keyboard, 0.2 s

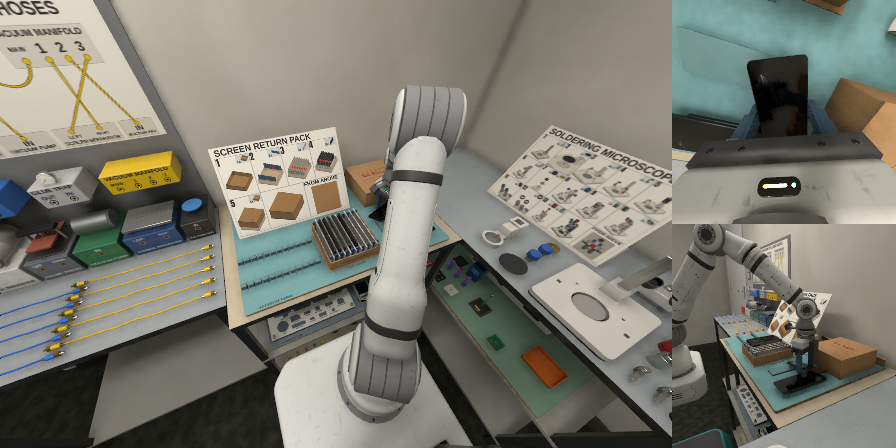R 192 590 633, 0 100 0, -69 0 72, 65. Base. Head -23 46. Camera 612, 0 72 69, 100 0 0

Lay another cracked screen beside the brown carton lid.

> d1 r4 s2 x6
